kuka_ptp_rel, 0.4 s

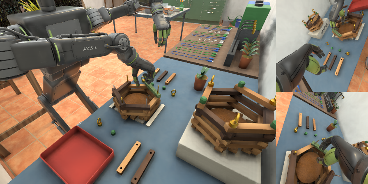R joints 101 19 -101 97 87 -47 21, 471 68 118, 0 -1 -100, 49 87 -1, 34, tips 15 22 125, 24 71 125, 7 71 125, -10 40 66, -21 40 59. L joints 123 86 -105 117 102 -68 -2, 404 327 202, 0 -1 -100, -82 57 0, 34, tips 15 -22 124, 24 -71 125, 7 -71 125, -10 -40 66, -21 -39 60. Torso joints 394. Base. Camera 758 -379 482, -45 64 -62, 83 56 -3

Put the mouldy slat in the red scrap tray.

R: PTP_REL {A1 -1.88, A2 -5.56, A3 -1.36, A4 -7.00, A5 -0.01, A6 1.83, A7 -0.85}
R: GRIP(31.6)
R: SET_thumb({thumb_x 0.3, thumb_y 3.2, thumb_z -0.1})
R: SET_index({index_x 0.0, index_y -2.5, index_z 0.0})
R: SET_middle({middle_x 0.0, middle_y -2.5, middle_z 0.0})
L: PTP_REL {A1 0.14, A2 -0.08, A3 0.13, A4 0.05, A5 0.05, A6 -0.20, A7 0.18}
L: GRIP(34.5)
SET_torso({t1 -1.1})
